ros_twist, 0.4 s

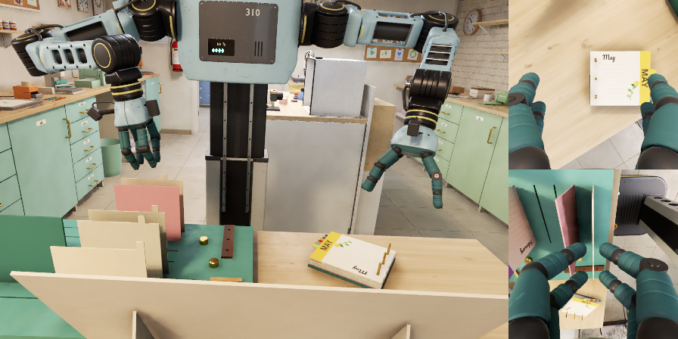R 346 -182 201, -4 18 -98, -100 1 4, 13, tips 19 -15 131, 19 14 131, -19 14 131, -19 -14 131. L 426 347 180, 36 -23 -91, -54 -84 0, 112, tips 18 66 131, 19 -66 131, -19 -66 131, -19 66 131. Base. Camera 1062 40 441, -94 2 -33, 0 100 4

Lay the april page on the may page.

right_twist: {linear: {x: -0.001, y: 0.000, z: 0.000}, angular: {x: -0.02, y: 0.01, z: 0.01}}
right_gripper: {position: 0.012}
right_thumb: {thumb_x: 0.000, thumb_y: 0.000, thumb_z: 0.000}
right_index: {index_x: 0.000, index_y: 0.000, index_z: 0.000}
right_middle: {middle_x: 0.000, middle_y: 0.000, middle_z: 0.000}
right_ring: {ring_x: 0.000, ring_y: 0.000, ring_z: 0.000}
left_twist: {linear: {x: 0.000, y: 0.000, z: 0.000}, angular: {x: 0.00, y: 0.00, z: 0.00}}
left_gripper: {position: 0.112}
left_thumb: {thumb_x: 0.000, thumb_y: 0.000, thumb_z: 0.000}
left_index: {index_x: 0.000, index_y: 0.000, index_z: 0.000}
left_middle: {middle_x: 0.000, middle_y: 0.000, middle_z: 0.000}
left_ring: {ring_x: 0.000, ring_y: 0.000, ring_z: 0.000}
cmd_vel: {linear: {x: 0.000, y: 0.000}, angular: {z: 0.000}}
